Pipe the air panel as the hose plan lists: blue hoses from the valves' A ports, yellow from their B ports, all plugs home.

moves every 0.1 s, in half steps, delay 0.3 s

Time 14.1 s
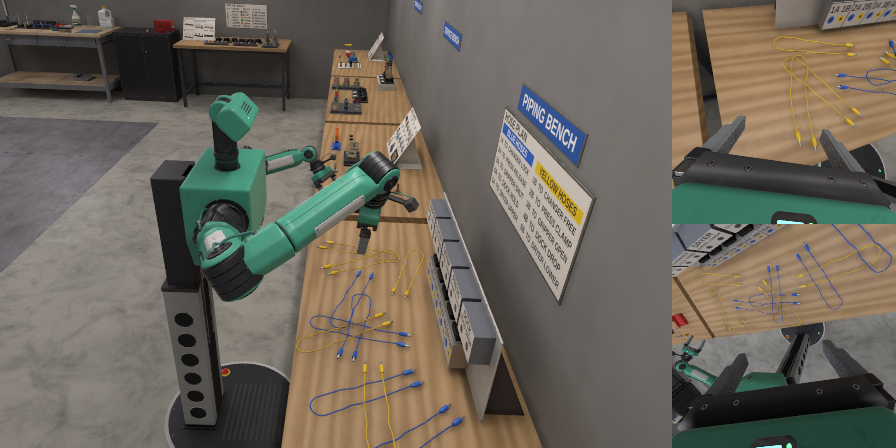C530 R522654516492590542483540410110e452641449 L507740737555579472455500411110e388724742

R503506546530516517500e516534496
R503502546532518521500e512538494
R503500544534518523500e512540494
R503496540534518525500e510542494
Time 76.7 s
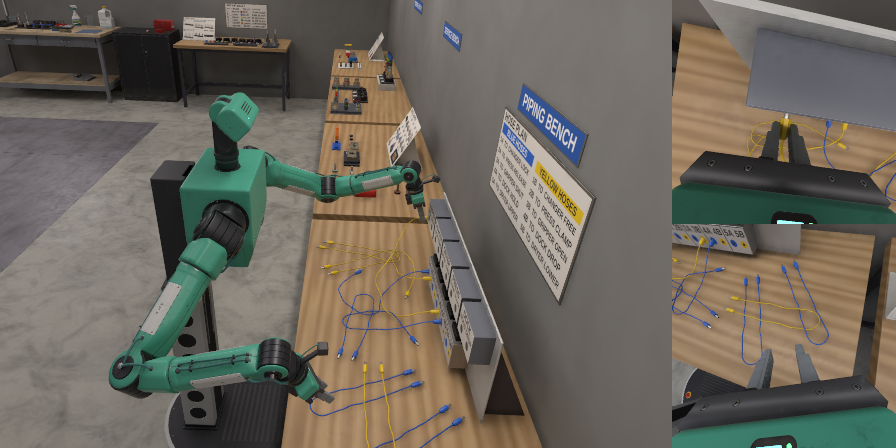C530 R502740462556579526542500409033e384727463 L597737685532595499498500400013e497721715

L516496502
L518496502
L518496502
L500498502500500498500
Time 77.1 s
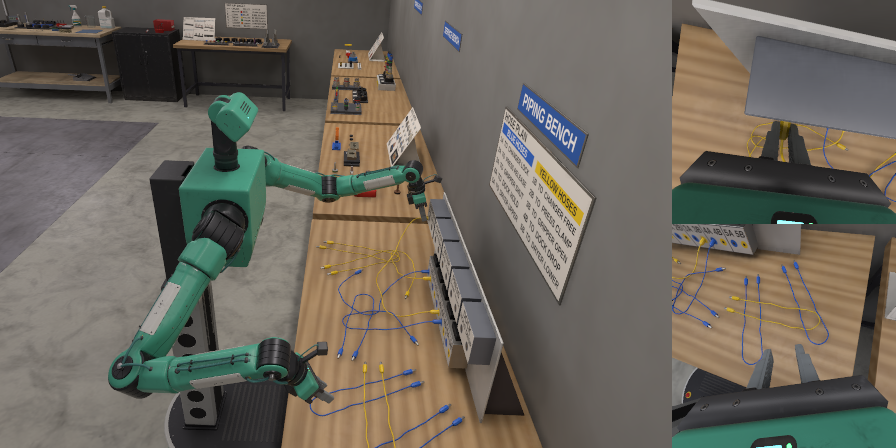C530 R502740462556579526542500409033e385727463 L598737685532595499498500400013e499720713

hold
hold
hold
hold
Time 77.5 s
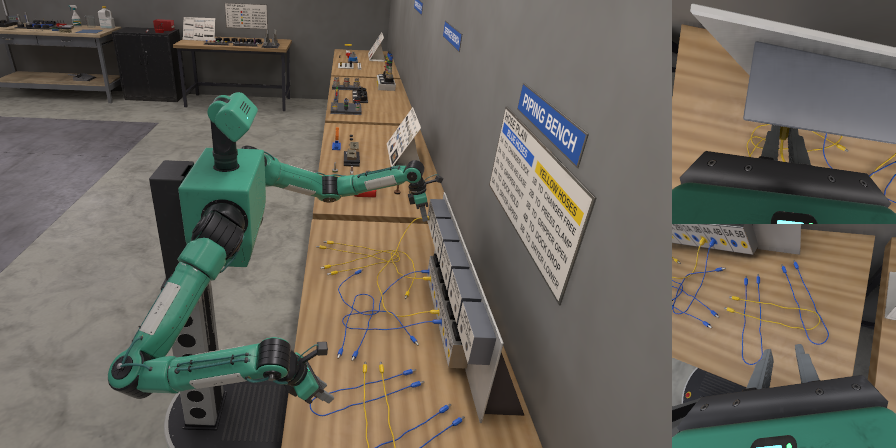C530 R502740462555579526542500409033e385727463 L598737685531595500498500400013e499720713

hold
L498498502500500500500
hold
hold
hold
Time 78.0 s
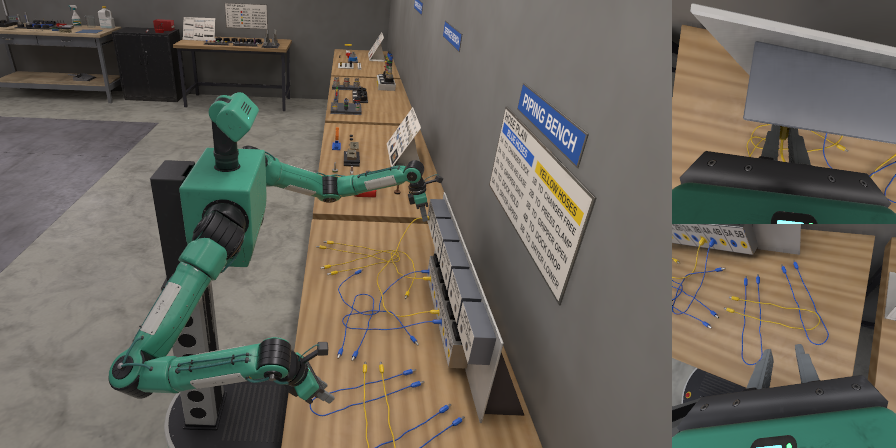C530 R502740462556579526542500409033e385727463 L598737685531595500498500400013e499720713

hold
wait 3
L498498502500500500520
hold
hold
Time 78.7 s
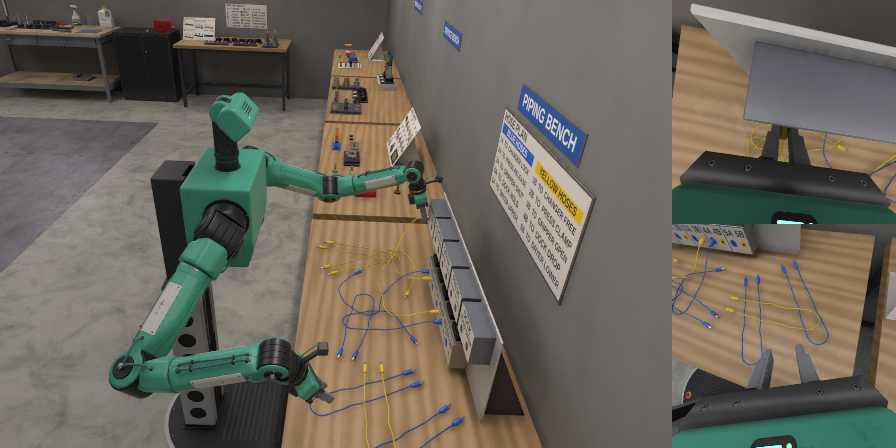C530 R502740462556579526542500409033e384727463 L598737685531595500498500400013e499720713

hold
L496498500
L486490502500500496500
L472480504
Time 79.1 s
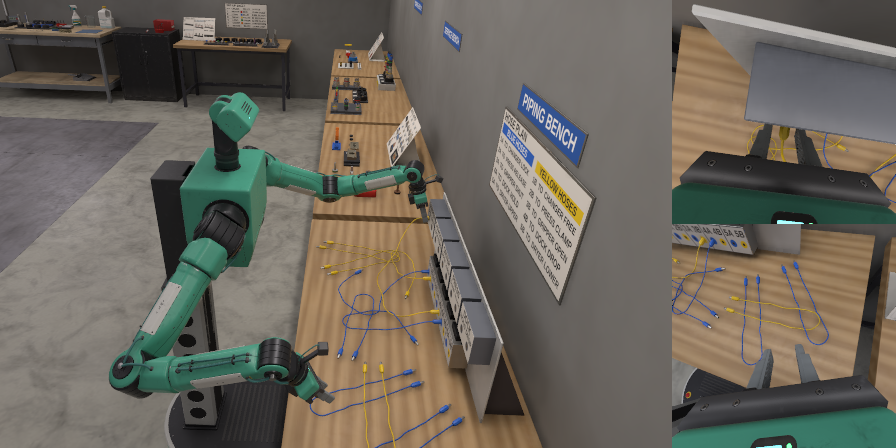C530 R502740462556579526542500409033e384727463 L598737685531595500498500400033e499719713

L450468503
L434464495498504498500
L429480461500518498500
L431504421500532500500
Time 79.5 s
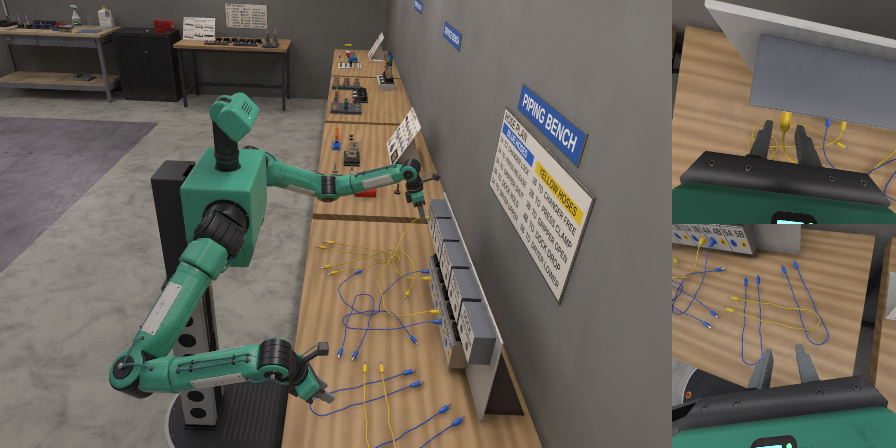C530 R502740462556579526542500409033e384727463 L593734685533594500498501400033e496721717

L438524393500540500500
L446534383498544500500
L448538383498546498500
L448536385498546498500
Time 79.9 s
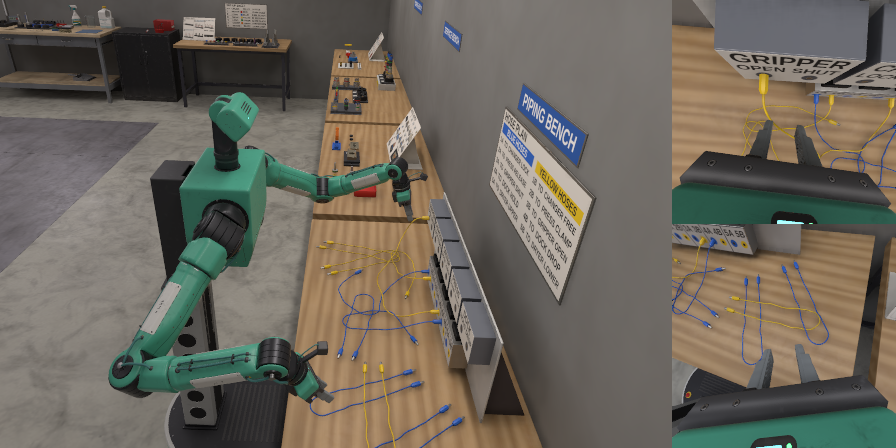C530 R502740462556579526542500409033e384727463 L579733671534594493478501402033e491726718

L446536385498546498500
L448536383498546498500
L446538383498546498500
L446536387498546500500
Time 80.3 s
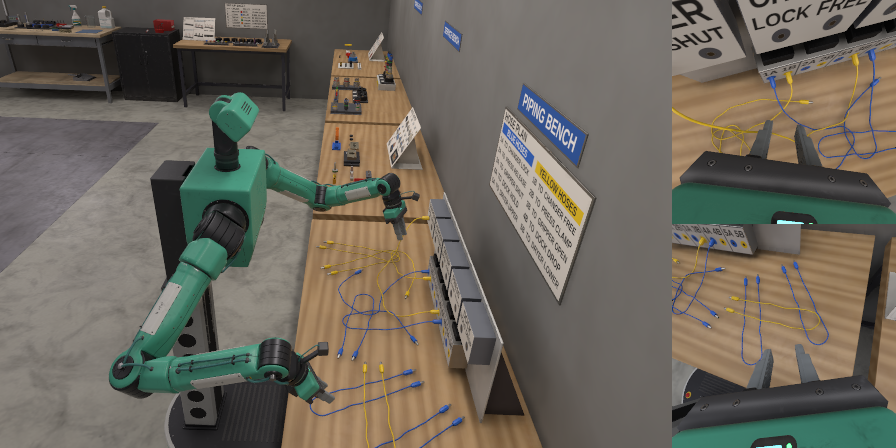C530 R502740462556579526542500409033e384727463 L567742643530593480444501417033e490732712

L446534385498546500500
L444536385496546498500
L446536385496546498500
L446534387498546500500
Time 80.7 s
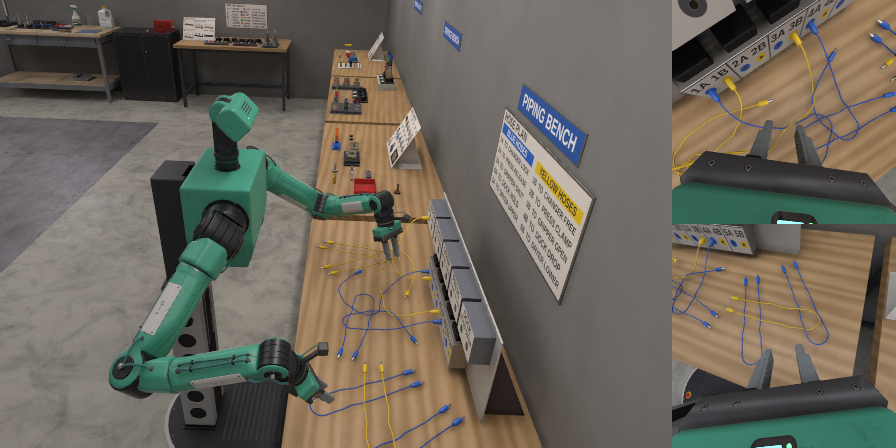C530 R502740462556579526542500409033e384727463 L558750621523593472422501438033e492737702

L446534387498546500500
L446536387496546500500
L446534387496546500500
L446534389496544500500
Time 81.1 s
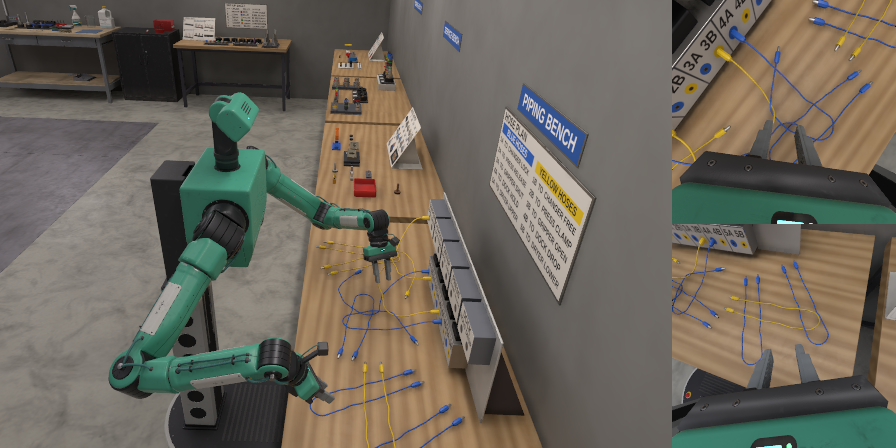C530 R502740462556579526542500409033e384727463 L547758596513592464406500467033e495741689

L446534393496544498500
L446534395496544498500
L448530403498540500500
L454526413498536500500
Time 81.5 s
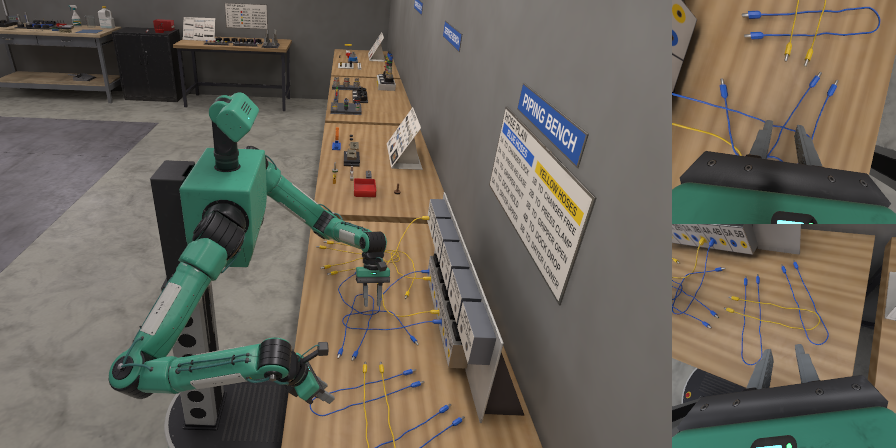C530 R502741462555579526542500409033e384727463 L535767568498591460400500505033e497743673

L463526429498530500500
L469526447498522500500
L479526464498514500500
L488524478498510500500
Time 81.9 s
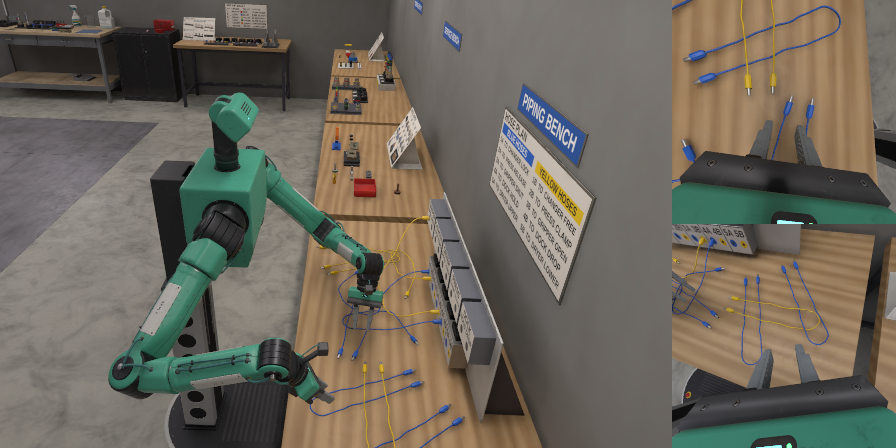C530 R502741462556579526542500409033e384727463 L526773551488591461404500529033e498742658

L494514490
hold
hold
hold
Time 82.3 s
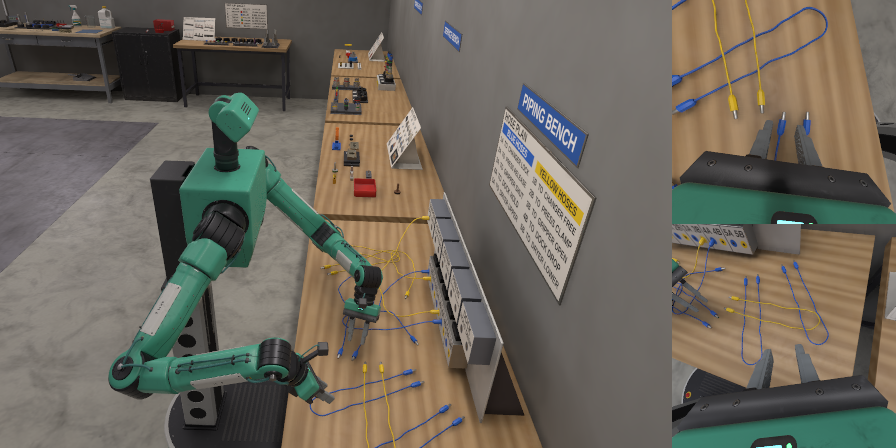C530 R502740462556579526542500409033e384727463 L524777546485591461406500535033e497742653

L498510504
L500522506500502500500
L500536508
L500542508500502500500
L500542508
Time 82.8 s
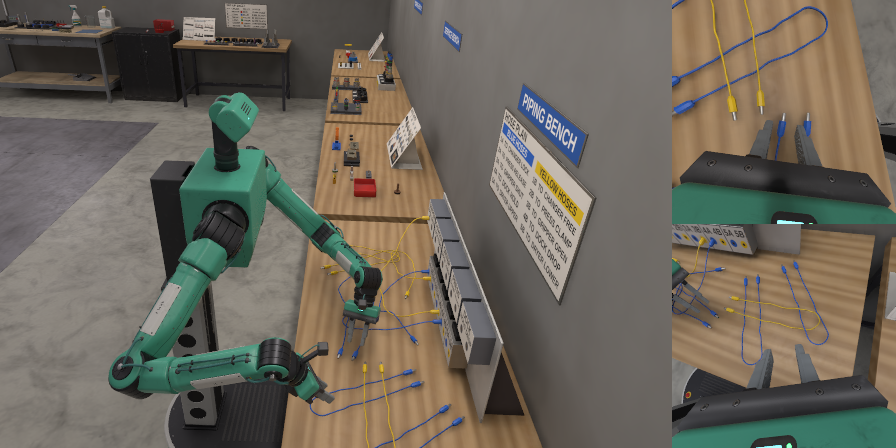C530 R502740462556579526542500409033e384727463 L524780546485591461406500535033e497743653

L500534506
L498526504
L498518502
L498510502
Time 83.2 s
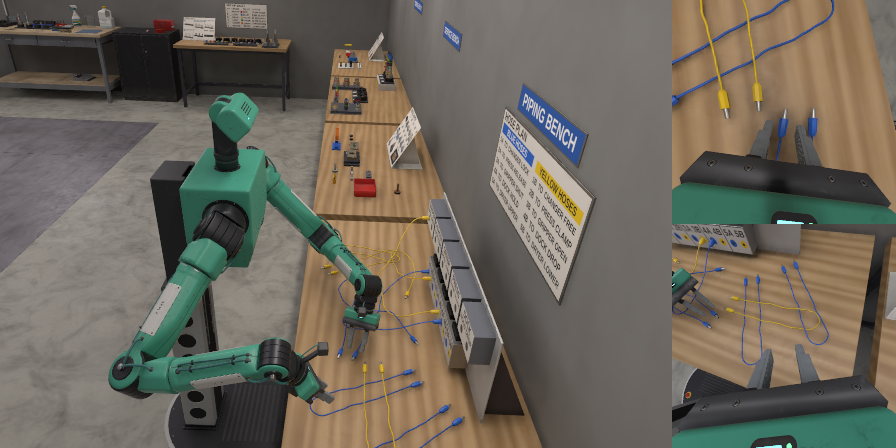C530 R502740462556579526542500409033e384727463 L525788547485591461407500536033e494745654

hold
L498500502500502500500
hold
hold
